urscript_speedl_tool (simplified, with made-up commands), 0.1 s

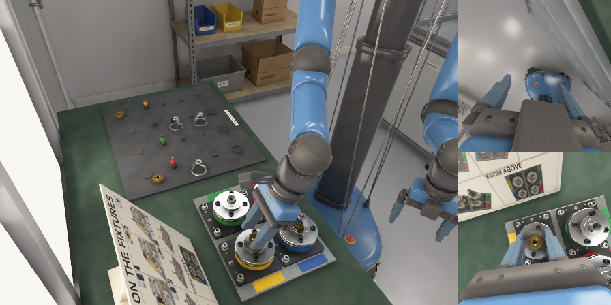R 67 609 426, -40 91 -14, -33 0 94, 42. L 463 658 492, 0 100 0, -87 0 49, 94. Base. Camera 704, 2 66 75, 100 -2 0

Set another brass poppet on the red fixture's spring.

right: speedl(in_tool([0.071, 0.130, -0.028, 0.09, -0.06, 0.53]), a=5)
right: rq_move(142)
left: speedl(in_tool([0.000, 0.000, 0.000, 0.00, 0.00, 0.00]), a=5)
left: rq_move(0)
set_base([0.000, 0.000, 0.00])
